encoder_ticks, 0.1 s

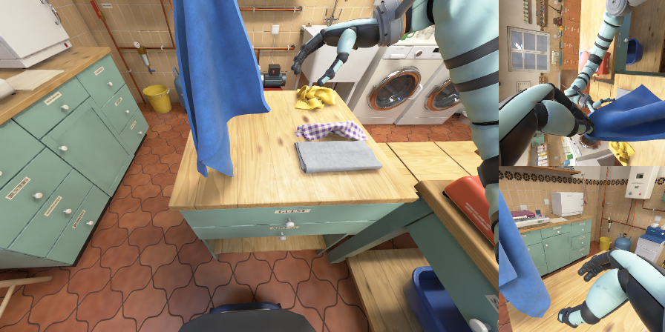R joints 85 62 -24 89 137 -93 61, 561 -140 1112, -32 61 -73, 87 49 2, 55, tips 12 5 104, 18 73 105, 3 73 105. L joints 132 51 -43 68 154 -110 -18, 493 44 1314, 52 -23 -82, 37 93 -3, 0, tips 11 -35 105, 15 -36 103, 5 -39 106. Torso joints 139. Base. Head -3 34. Camera 222 -6 1241, 64 -4 -77, -5 -100 1
3010,2758,1771,3056,3610,991,2745,55,12,5,104,18,73,105,3,73,105,3551,2631,1558,2819,3802,794,1842,0,11,-35,105,15,-36,103,5,-39,106,139,0,0,2048,2014,2439

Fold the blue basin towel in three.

3015,2780,1761,3102,3556,1021,2798,55,12,5,104,18,73,105,3,73,105,3549,2635,1553,2818,3784,805,1854,0,15,-57,97,17,-29,100,4,-32,102,139,0,0,2048,2014,2440
